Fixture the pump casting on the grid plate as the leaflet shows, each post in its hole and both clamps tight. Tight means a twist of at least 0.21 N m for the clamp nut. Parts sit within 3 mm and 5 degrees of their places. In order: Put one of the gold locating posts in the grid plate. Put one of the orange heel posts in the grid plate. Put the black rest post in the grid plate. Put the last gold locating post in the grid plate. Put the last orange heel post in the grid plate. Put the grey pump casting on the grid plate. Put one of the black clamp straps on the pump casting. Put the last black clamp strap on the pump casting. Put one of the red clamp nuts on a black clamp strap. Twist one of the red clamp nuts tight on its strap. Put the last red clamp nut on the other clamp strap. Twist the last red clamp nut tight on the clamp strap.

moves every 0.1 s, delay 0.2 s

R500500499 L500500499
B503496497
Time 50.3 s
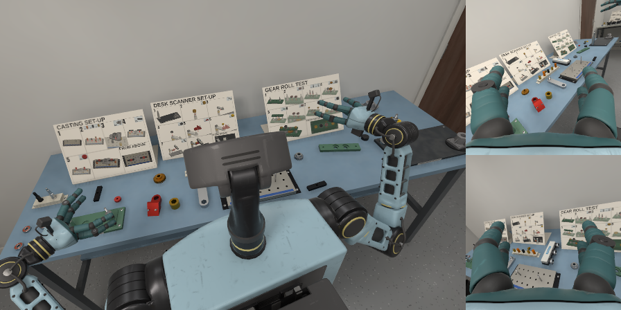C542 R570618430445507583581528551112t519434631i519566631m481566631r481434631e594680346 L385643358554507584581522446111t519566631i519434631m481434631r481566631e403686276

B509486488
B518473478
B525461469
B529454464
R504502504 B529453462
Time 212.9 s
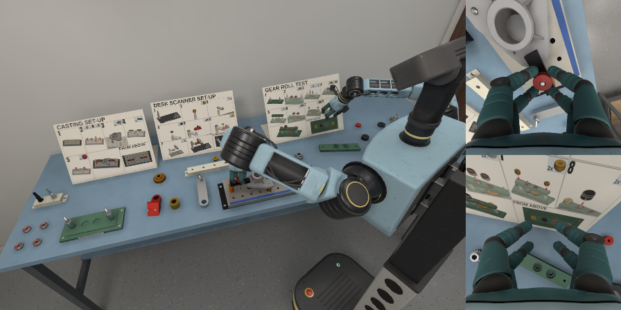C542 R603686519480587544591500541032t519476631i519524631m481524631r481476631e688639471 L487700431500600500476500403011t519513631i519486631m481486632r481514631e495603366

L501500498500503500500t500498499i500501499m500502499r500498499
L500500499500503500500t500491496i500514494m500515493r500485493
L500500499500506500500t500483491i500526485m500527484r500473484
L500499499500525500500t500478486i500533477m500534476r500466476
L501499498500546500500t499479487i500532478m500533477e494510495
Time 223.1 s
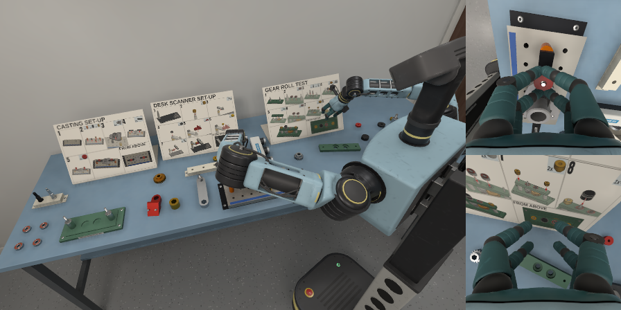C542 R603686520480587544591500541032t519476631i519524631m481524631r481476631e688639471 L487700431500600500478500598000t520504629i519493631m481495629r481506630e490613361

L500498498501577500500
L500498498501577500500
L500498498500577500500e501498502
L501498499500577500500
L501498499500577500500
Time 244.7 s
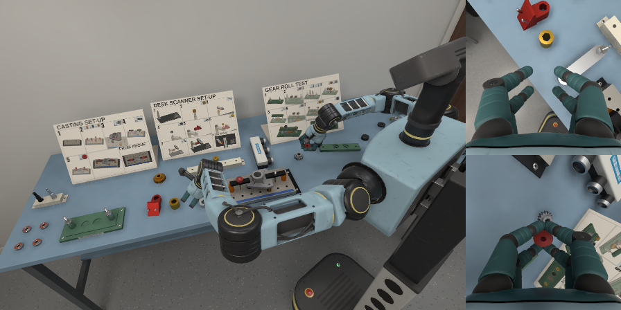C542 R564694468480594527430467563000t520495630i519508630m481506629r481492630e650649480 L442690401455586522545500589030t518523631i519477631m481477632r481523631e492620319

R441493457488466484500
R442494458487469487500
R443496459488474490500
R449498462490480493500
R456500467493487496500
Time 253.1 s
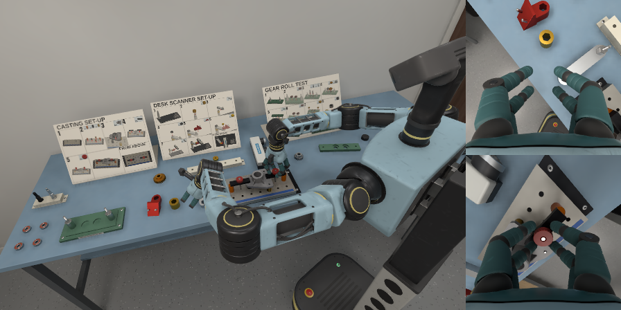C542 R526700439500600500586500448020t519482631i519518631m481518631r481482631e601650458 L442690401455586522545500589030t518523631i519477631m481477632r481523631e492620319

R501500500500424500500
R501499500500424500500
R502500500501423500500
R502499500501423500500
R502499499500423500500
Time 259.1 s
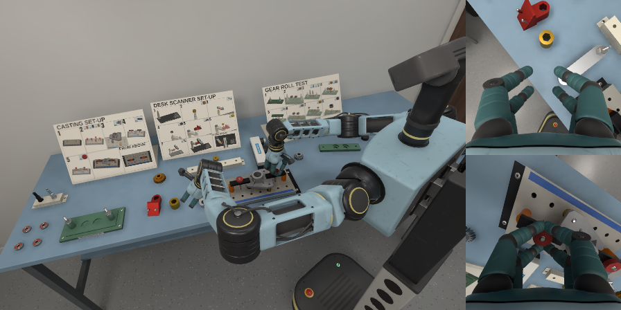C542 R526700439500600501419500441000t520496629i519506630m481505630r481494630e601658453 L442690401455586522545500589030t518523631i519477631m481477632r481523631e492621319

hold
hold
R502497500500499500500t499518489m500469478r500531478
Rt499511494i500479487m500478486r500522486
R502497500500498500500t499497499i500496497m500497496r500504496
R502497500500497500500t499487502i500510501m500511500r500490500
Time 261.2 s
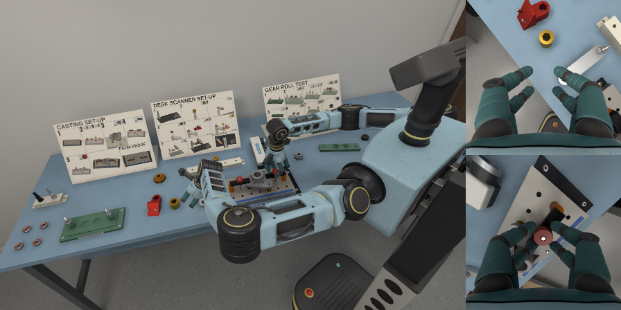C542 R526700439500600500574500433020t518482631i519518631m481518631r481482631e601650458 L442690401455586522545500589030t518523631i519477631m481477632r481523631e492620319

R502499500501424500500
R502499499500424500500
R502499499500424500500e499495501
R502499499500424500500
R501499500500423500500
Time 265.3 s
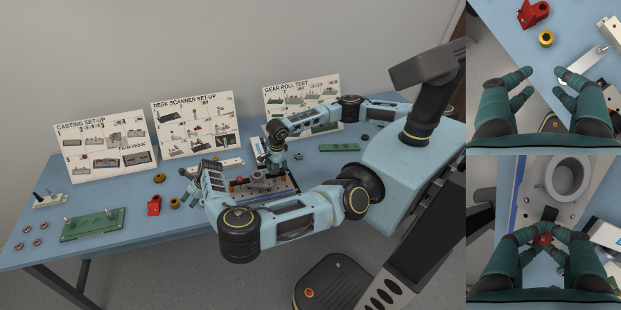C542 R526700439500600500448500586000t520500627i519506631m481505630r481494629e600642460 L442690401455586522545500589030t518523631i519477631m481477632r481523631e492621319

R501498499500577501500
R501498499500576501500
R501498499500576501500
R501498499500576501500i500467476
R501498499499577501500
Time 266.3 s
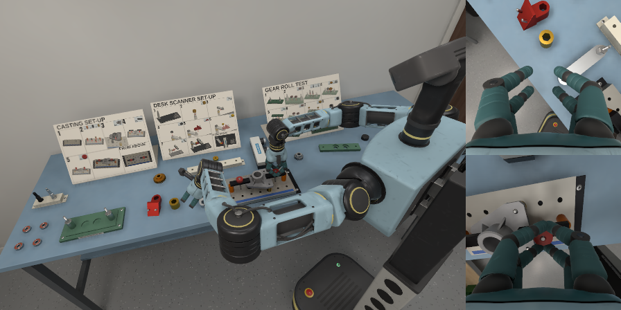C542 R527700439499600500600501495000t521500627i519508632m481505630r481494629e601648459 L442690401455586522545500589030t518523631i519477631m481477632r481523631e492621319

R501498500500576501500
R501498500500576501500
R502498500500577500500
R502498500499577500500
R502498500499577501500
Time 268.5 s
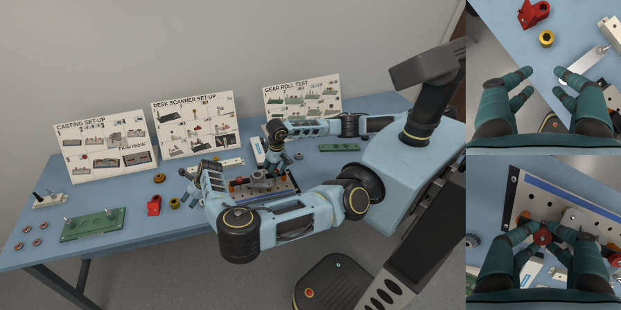C542 R526700439500600500417500444014t519485631i519515631m481515631r481485630e601658453 L442690401455586522545500589030t518523631i519477631m481477632r481523631e492620319

R501500500500436500500t500502500i500499500m500499500r500501500
R501500500500428500500
R501499500500425500500r500502500
R502499500501424500500
R502499500501424500500
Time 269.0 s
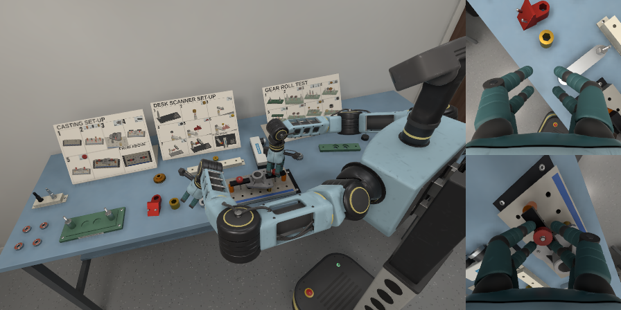C542 R526700439500600500471500404021t519481631i519518631m481519631r481481631e601655455 L442690401455586522545500589030t518523631i519477631m481477632r481523631e492620319

R502499500501424500500e499493503
R502499500500424500500
R502499500500424499500
R502499500500424500500
R501499499500424500500
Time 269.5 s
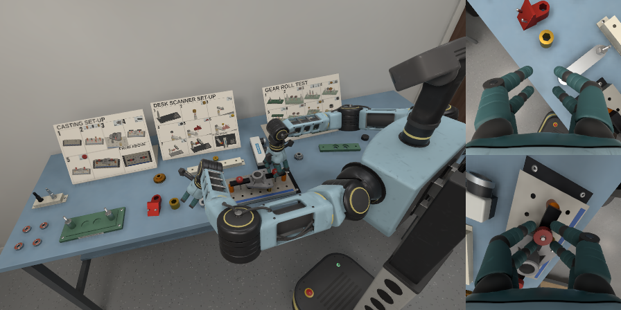C542 R526700439500600500567501426020t519482631i519518631m481518631r481482631e601651457 L442690401455586522545500589030t518523631i519477631m481477632r481523631e492620319

R501499499500423500500
R502499499501423500500
R501499500501423500500
R502499500500424500500
R502499500500424500500
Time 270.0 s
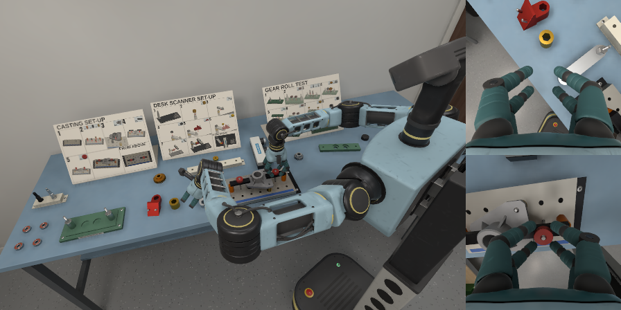C542 R526700439500600501598500519020t519482631i519518631m481518631r481482631e601647459 L442690401455586522545500589030t518523631i519477631m481477632r481523631e492620319

R502499500500424500500
R501499500500424500500
R501499500500424500500e497496499
R501500500500424500500
R502500500500423500500
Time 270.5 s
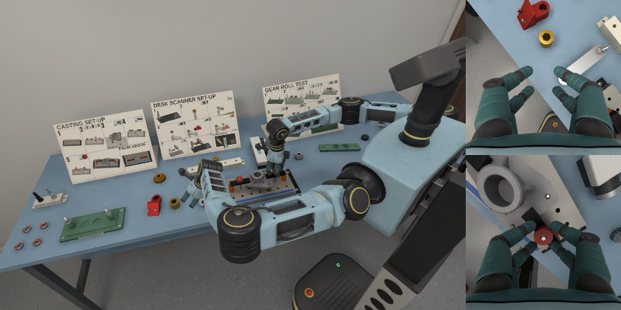C542 R526700439500600500535500594020t519482631i519518631m481518631r481482631e601644460 L442690401455586522545500589030t518523631i519477631m481477632r481523631e492620319

R502499500500423500500
R502499500500423500500
R501499500501424500500
R501500499501424500500
R502499499501424500500
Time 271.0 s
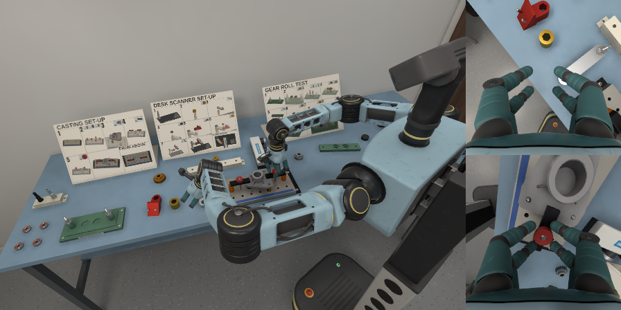C542 R526700439500600500437500578020t519482631i519518631m481518631r481482631e600642460 L442690401455586522545500589030t518523631i519477631m481477632r481523631e492620319

R502499500500427499500
R502499500500446499500
hold
hold
hold
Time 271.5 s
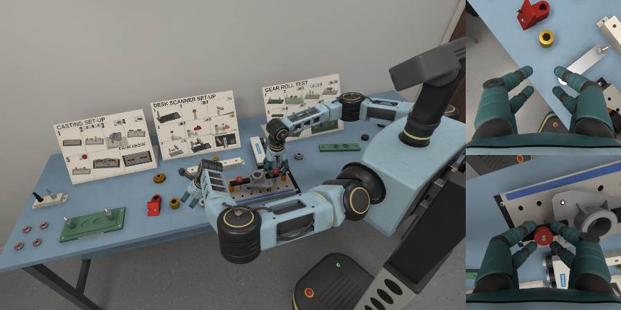C542 R527700439500600500400500497020t519482631i519518631m481518631r481482631e600640461 L442690401455586522545500589030t518523631i519477631m481477632r481523631e492621319

hold
hold
Rt500506500i500496500m500495500r500505500
R501500500500501501500
R501500499500502501500t500506500i500495500m500495500r500505500
R502500500500503500500t500506499i500495500m500495500r500505500
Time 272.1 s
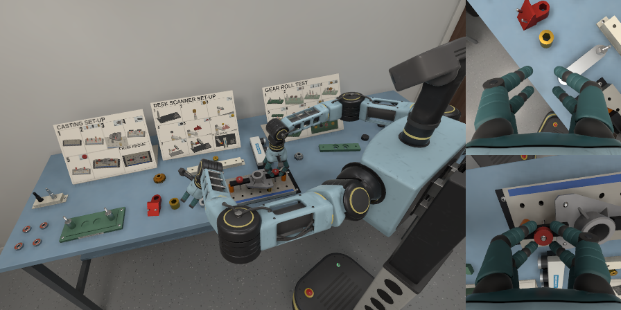C542 R526700439500600501400500491015t519485632i519516631m481516631r481484631e600639460 L442690401455586522545500589030t518523631i519477631m481477632r481523631e492621319

R502499500500503500500t500506500i500496500m500495500r500505500
R502499500500503500500t500506500i500495500m500497500r500501500
R501499499500503500500t500501499i500499499m500498499r500502499
R501500500500507500500t500509495i500487494m500485493r500515493
R501500500500525500500t499517490i500475486m500473485r500527485
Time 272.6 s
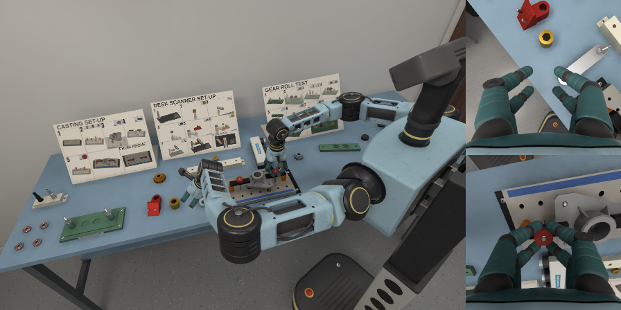C542 R527700439500600500400500494004t519491632i519511631m481512632r481488632e600639461 L442690401455586522545500589030t518523631i519477631m481477632r481523631e492621319

R502499500500546501500t499519489i500472483m500470482r500530482e500506499
R502498499500563501500t499517490i500473482m500471481r500529481
R502498499500571501500t499519488i500471480m500471479r500530479
R502498499500575501500m500471480
R502498499500576501500
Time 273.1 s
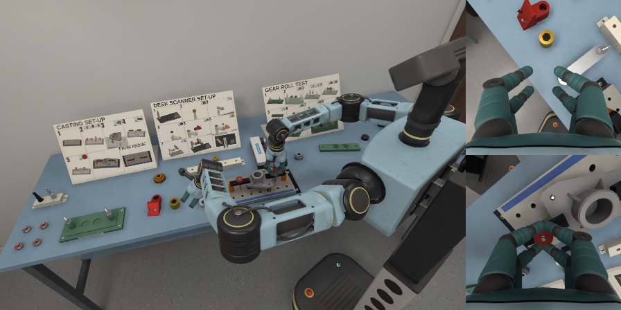C542 R526700439500600501409500541000t520496629i519507629m481505629r481493630e600641460 L442690401455586522545500589030t518523631i519477631m481477632r481523631e492621319

R502498499499576501500
R501498499499576501500
R501498499499576501500
R501498499500577500500e499508496
R501498499500577500500
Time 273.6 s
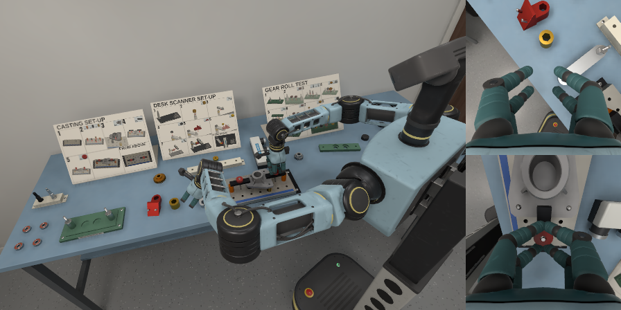C542 R526700439500600500487500599000t520496629i519507629m481505629r481493630e601643460 L442690401455586522545500589030t518523631i519477631m481477632r481523631e492621319

R501498499500577500500
R501498499500576501500
R502498499500576501500
R502498499500576501500
R501497499500577500500
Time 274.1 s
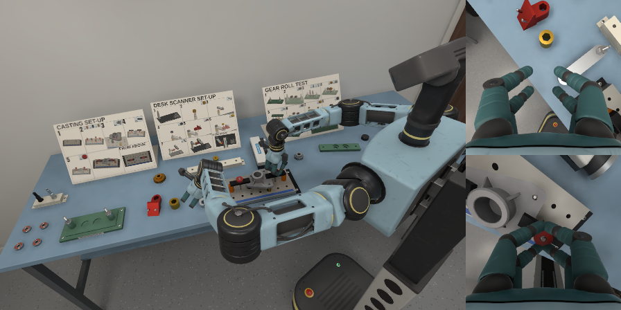C542 R526700439500600500578500562000t520496629i519507629m481505629r481493630e601645459 L442690401455586522545500589030t518523631i519477631m481477632r481523631e492621319

R501497499500577500500
R501497499500577500500e498509494
R502497499500576500500
R502497499500576500500
R502497499500576501500
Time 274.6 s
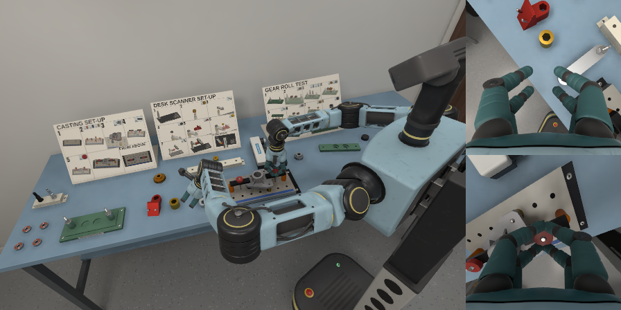C542 R526700439500600500594500465000t520496629i519507629m481505629r481493630e601648459 L442690401455586522545500589030t518523631i519477631m481477632r481523631e492621319

R502497499500577501500
R502497499500577501500
R502497499500577500500e498511492
R502497499499576500500
R502497499499576500500
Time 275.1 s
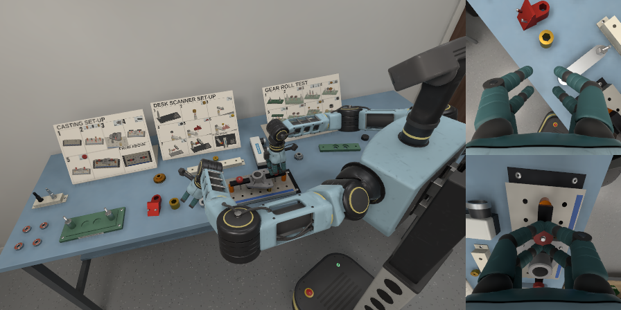C542 R526700439499600501518501402000t520496629i519507629m481505629r481493630e601652457 L442690401455586522545500589030t518523631i519477631m481477632r481523631e492621319

R502497499500576501500
R502497499500573501500
R502497499500554500500
hold
hold
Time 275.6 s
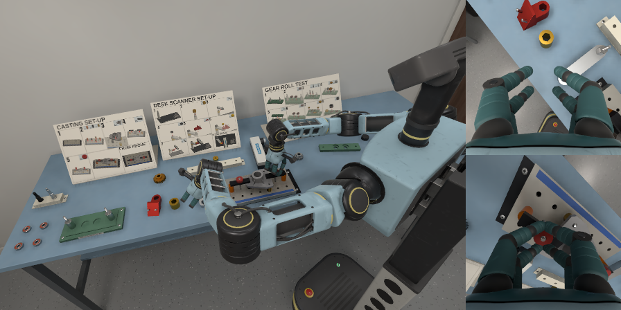C542 R526700439500600500427500432000t520496629i519507629m481505629r481493630e601657455 L442690401455586522545500589030t518523631i519477631m481477632r481523631e492621319

hold
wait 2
Rt499518489m500473480
R502497499500499501500t499511494i500479488m500481488r500521487
R502497499500498501500t499497500i500496498m500498498r500504497
R502497499500497501500t499487502i500509501m500511501r500490501
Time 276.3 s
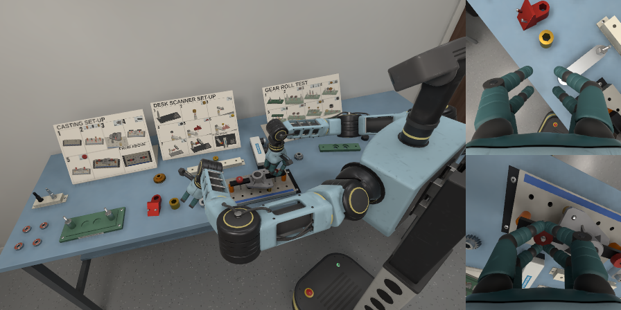C542 R526700439500600500416500446000t520496629i519507629m481505629r481493630e601658454 L442690401455586522545500589030t518523631i519477631m481477632r481523631e492621319

R502497499500496500500t499486502i500512502m500514502r500489501
R502498499500492500500t499487502i500513502m500514502r500489501
R502499500500474500500t499494501i500507501r500492501
R501500501501453500500t499499500i500502500m500502500r500498500
R501500501501436500500t500502500i500499500m500499500r500501500
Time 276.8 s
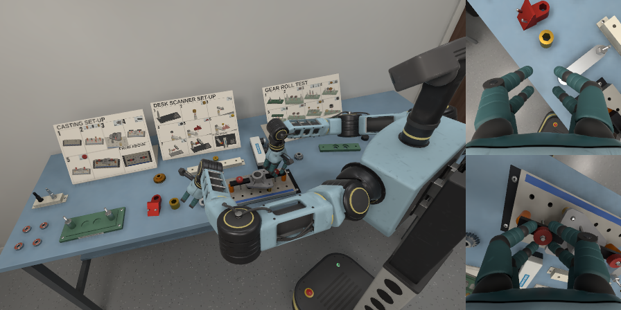C542 R526700439499600500418500443015t519483631i519515631m481515630r481484631e601657454 L442690401455586522545500589030t518523631i519477631m481477632r481523631e492621319

R502499500501428500500
R502499499500425499500
R502499499500424499500e499490503
R501499500500424499500
R501499500500424500500
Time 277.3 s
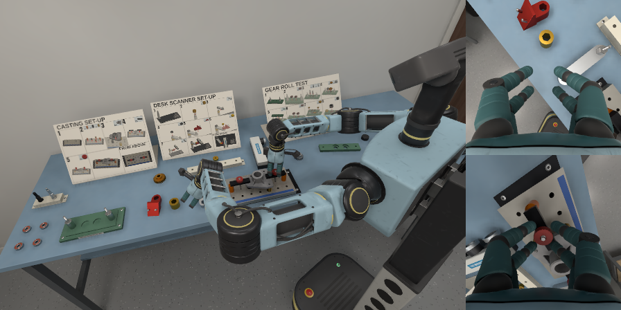C542 R526700439499600501482500402020t519482631i519518631m481519631r481481631e601653456 L442690401455586522545500589030t518523631i519477631m481477632r481523631e492621319

R501499500500424500500
R502499500500424500500
R502499500500423500500
R502499500500423500500
R502499500501423500500
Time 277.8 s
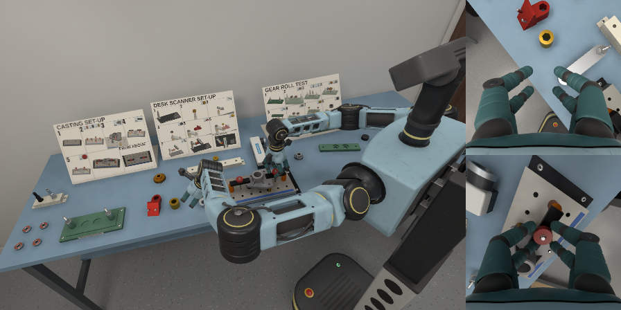C542 R526700439500600500575500433020t519482631i519518631m481518631r481482631e601650458 L442690401455586522545500589030t518523631i519477631m481477632r481523631e492620319

R502499500500424500500e499494501
R502499499500424500500
R502499499500424500500
R501499500500423500500
R501500500500423500500
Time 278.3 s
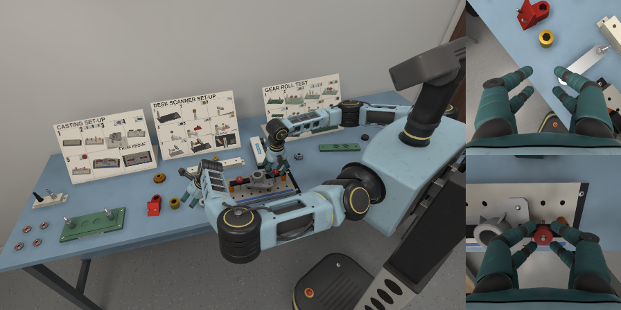C542 R527700439500600500595500530020t519482631i519518631m481518631r481482631e601646459 L442690401455586522545500589030t518523631i519477631m481477632r481523631e492620319

R501499500500423500500
R502499500500424500500
R502499499500424500500
R502499500500424500500
R502499500500424500500
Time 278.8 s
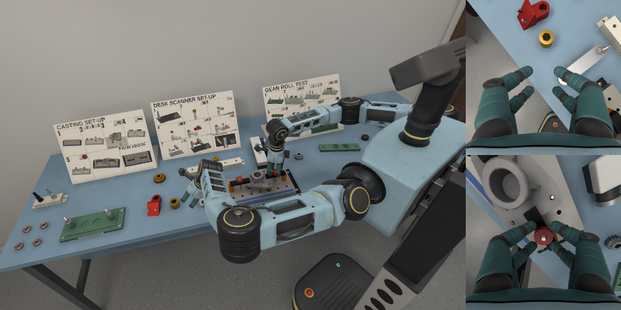C542 R526700439500600501523499597020t519482631i519518631m481518631r481482631e600643460 L442690401455586522545500589030t518523631i519477631m481477632r481523631e492620319

R501499500500423500500e498498499
R501500500500423500500
R501500500500423500500
R502500500500424500500
R502499500500428500500
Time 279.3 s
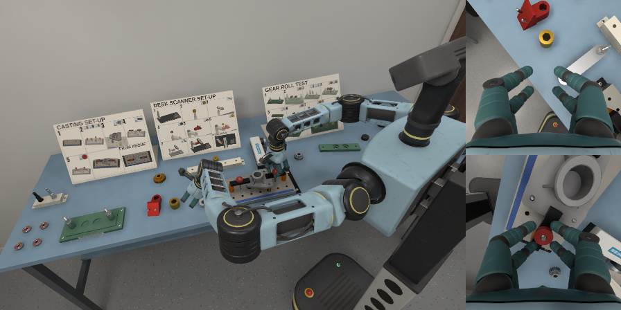C542 R526700439500600500429499570020t519482631i519518631m481518631r481482631e600641460 L442690401455586522545500589030t518523631i519477631m481477632r481523631e492620319

R502499500500447500500
R501499499500469500500
hold
R501499499501495500500
hold
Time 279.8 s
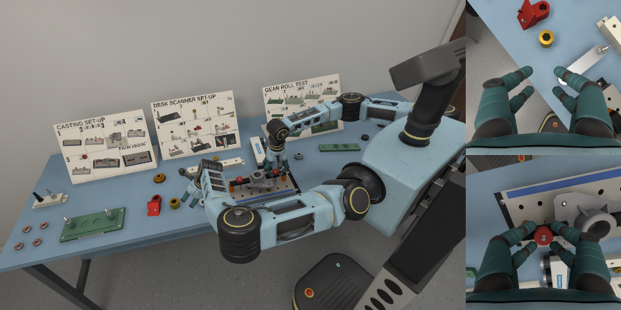C542 R526700439499600500400499494020t519482631i519518631m481518631r481482631e600640461 L442690401455586522545500589030t518523631i519477631m481477632r481523631e492620319

hold
R502499500500500500500t500508500i500493500m500493500r500507500
Rt500515497i500490498m500488496r500510498
Rt500515497i500490498m500488496r500510498
Rt500511497i500490497m500488495r500510497
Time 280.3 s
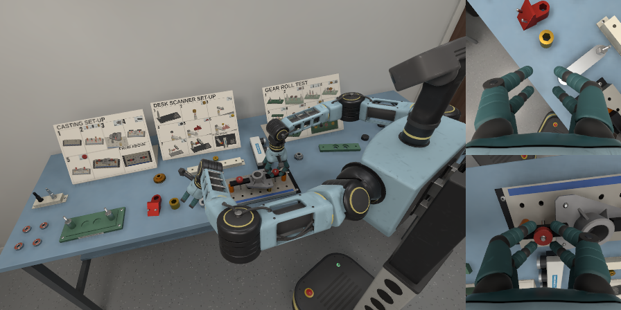C542 R526700439500600501401500489017t519484631i519517631m481517631r481483631e600640461 L442690401455586522545500589030t518523631i519477631m481477632r481523631e492620319

Rt499513495i500489496m500487494r500511497
Rt499516492i500489495r500511496
Rt498518490i500488494r500512495
Rt498518489i500487494r500513494
Rt497518488i500487494
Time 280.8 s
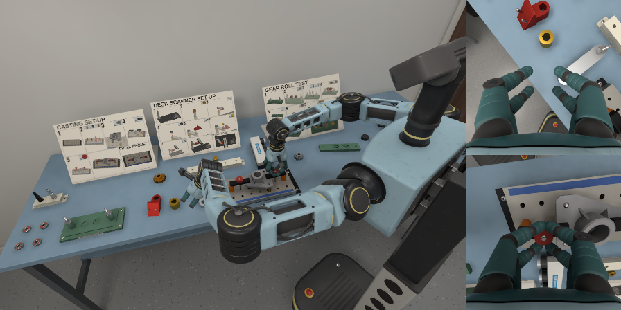C542 R527700439500600500401500489000t519497629i519509630m481510629r481491630e600640461 L442690401455586522545500589030t518523631i519477631m481477632r481523631e492620319

Rt497517487i500487494
hold
hold
hold
R500499500500511500500
R500499500500524500500
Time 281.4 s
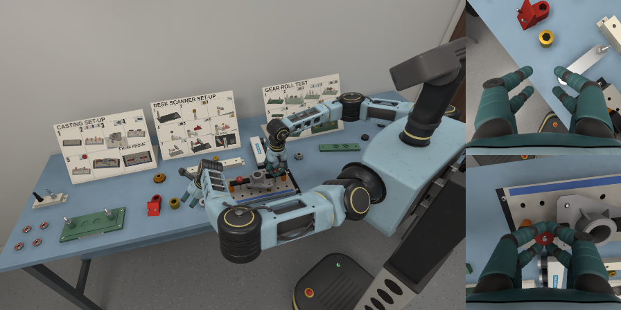C542 R527700439500600501401500489000t519499628i519510630m481510629r481493630e600640461 L442690401455586522545500589030t518523631i519477631m481477632r481523631e492620319

R500499500499543501500
R500499500499557501500
R500499500499567501500
R501499500500572501500
R501499501500574500500e500507498
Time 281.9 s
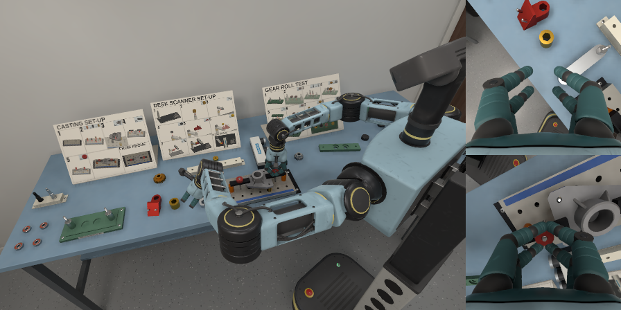C542 R527700439500600501401500516000t519499628i519510630m481510629r481493630e600640461 L442690401455586522545500589030t518523631i519477631m481477632r481523631e492620319

R501499501500575501500
R501499501499575501500
R501499501499575501500
R502499501500575501500
R502499501500575501500
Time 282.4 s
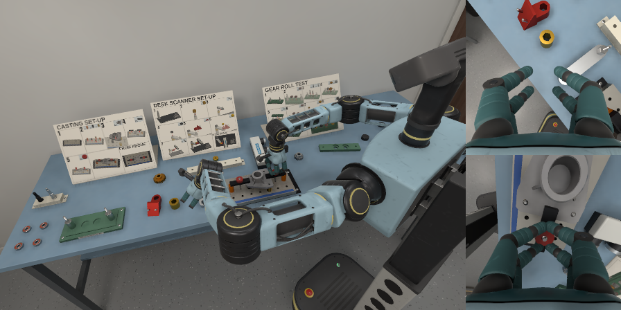C542 R526700439500600501465499594000t519499628i519510630m481511629r481493629e600642460 L442690401455586522545500589030t518523631i519477631m481477632r481523631e492621319

R503499501500575501500
R503499501500575501500t500500501i500493498r500505498e501508498
R503499501500575501500r500509497
R503499500500575500500t499501500i500489496r500512494
R503499500500575500500t498505498i500488495
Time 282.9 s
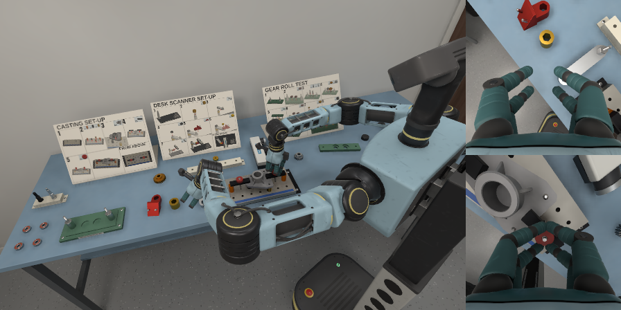C542 R526700439500600500560500580000t519498628i519510630m481510629r481493629e601644460 L442690401455586522545500589030t518523631i519477631m481477632r481523631e492621319

R502499499500575500500t497509495i500487494
R502499499500575500500t497512493r500513494
R503499499500575501500e499511495
R503499499499574501500
R503499499499575501500t500507497i500493496r500505497
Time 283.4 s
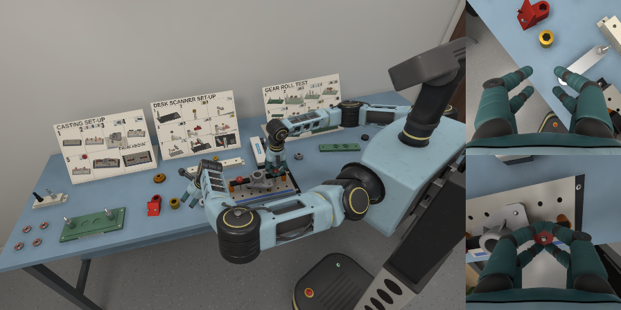C542 R526700439500600501600500502000t519495630i519507630m481509629r481493629e601647459 L442690401455586522545500589030t518523631i519477631m481477632r481523631e492621319

R503499499499575500500t500510495i500490495r500506496
R503499499499575500500t500514493i500489494r500506496
R502498499500575500500t499518491i500488494r500507496
R502498499500576500500t499511495i500488493r500507495
R502498498500576500500t499508497i500487494r500508495
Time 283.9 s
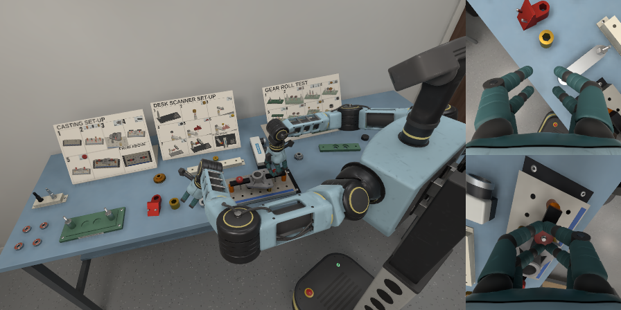C542 R526700439499600500557501418000t519494630i519505629m481510629r481496629e601651458 L442690401455586522545500589030t518523631i519477631m481477632r481523631e492621319

R502498499499576501500t498501499i500497498r500501499
R502498499499576501500t497502498i500497497e498513491
R502497499499573500500t497504498i500497498r500500501
R502497499499555500500t496506497i500498499
Rt495509496r500498501
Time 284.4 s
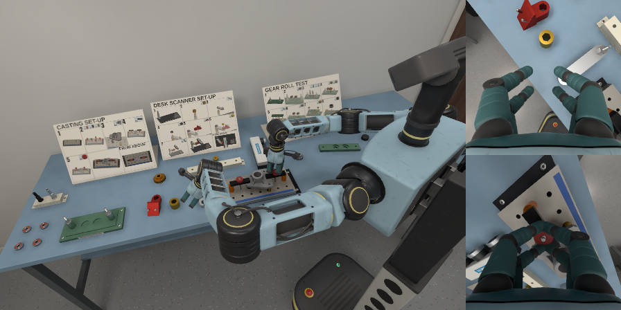C542 R526700439499600501454500411000t520496629i519504629m481508628r481498628e601655456 L442690401455586522545500589030t518523631i519477631m481477632r481523631e492621319

Rt494512495r500496501
hold
R502497499499506499500
Rt499505497i500499499r500496500
Rt499508495r500494500
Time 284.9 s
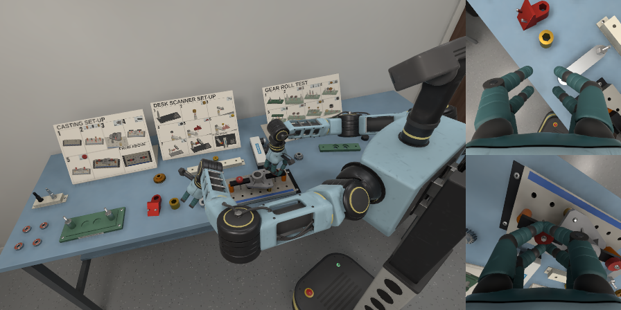C542 R527700439499600501421500439000t519496629i519504629m481508628r481499628e601657454 L442690401455586522545500589030t518523631i519477631m481477632r481523631e492621319

Rt499506496i500500499m500494497r500495500
R502497499t499501499i500502500m500499499r500498500
Rt499497501i500504501m500504501r500498501
Rt499494501i500507501m500506501r500495501
Rt499492501i500510501m500508501r500491501
Rt499482501i500522501m500518501r500478502
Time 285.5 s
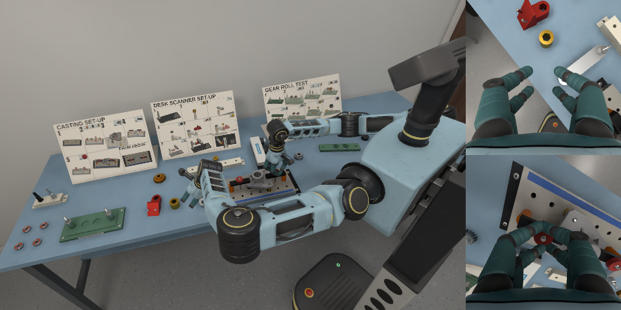C542 R526700439499600501420500440000t520494629i519503629m481509628r481499627e601657454 L442690401455586522545500589030t518523631i519477631m481477632r481523631e492621319

Rt499482501i500526502m500518502r500473504
Rt500490501i500529504m500509502r500469505
Ri500528504m500499501r500467506
R503497500t500502500i500506501r500490501
R501497501t500503500i500495500m500496500r500504500
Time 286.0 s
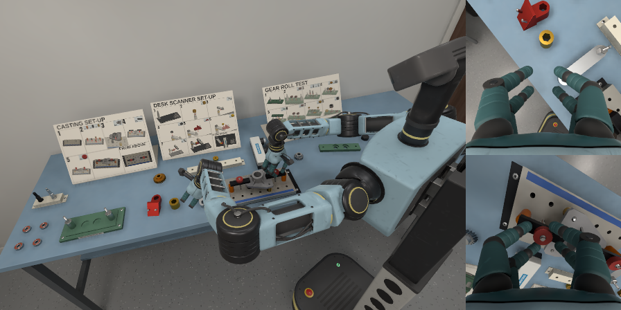C542 R526700439500600501419500441031t519475631i519522630m481527631r481481630e601657454 L442690401455586522545500589030t518523631i519477631m481477632r481523631e492621319

Rt500503500i500491500r500509500
Rm500498500
R502498499r500504500
Rt500501500i500498500r500502500
Rr500502500
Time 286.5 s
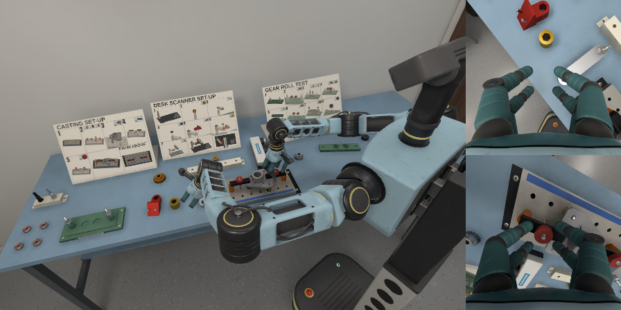C542 R526699439500600500418500443030t519478631i519524631m481523631r481476631e601657454 L442690401455586522545500589030t518523631i519477631m481477632r481523631e492620319

Ri500499500m500499500
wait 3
R502499500
hold
hold
R502486500500497500500t500488500i500512500m500513500r500487500
R502474500500491501500t500483500i500517500m500517500r500483500
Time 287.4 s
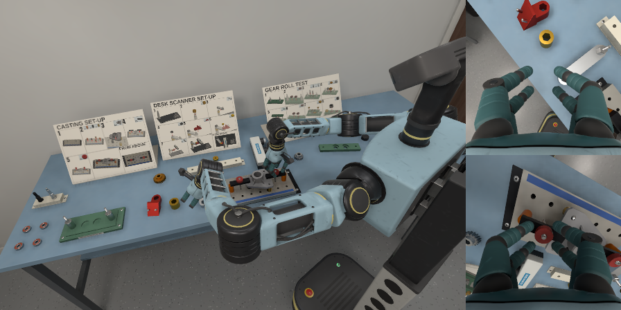C542 R527699439500600500418500443027t519479631i519521631m481521631r481479631e601657454 L442690401455586522545500589030t518523631i519477631m481477632r481523631e492620319

R503463499501474503500t500486500
R504460499502456505500i500508500m500508500e504475517
R505461499504443506500e507470521
R506464499506437507500e508464523
R507466499508434506500
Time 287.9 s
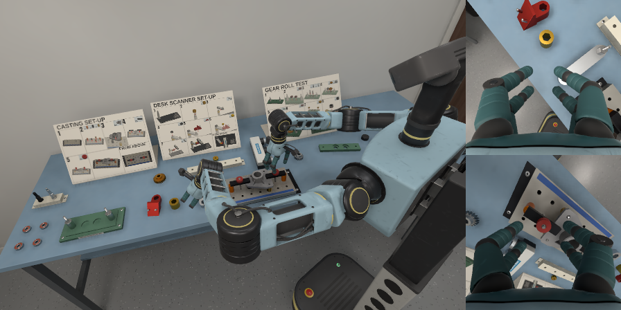C542 R527690439497600501432499427058t519463631i519537631m481537631r481463631e601653457 L442690401455586522545500589030t518523631i519477631m481477632r481523631e492621319

R507468498509434506500
R507468498510434505500
R507469498512434505500
R508469498513434505500
R509469498515434504500
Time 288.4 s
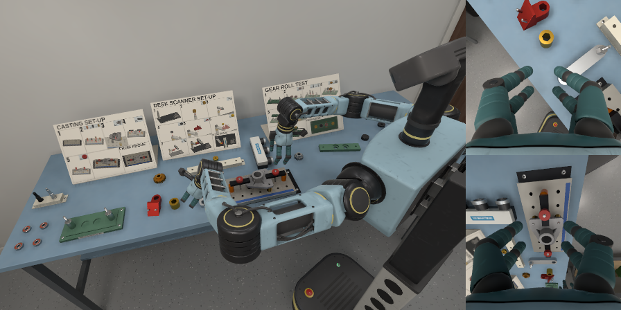C542 R529675439485599504521507402059t519462631i519538631m481538631r481462631e605641465 L442690401455586522545500589030t518523631i519477631m481477632r481523631e492620319

R509469498516434504500
R509469498518435504500
R510469498519435504500
R511469497521436503500
R511469497523436503500
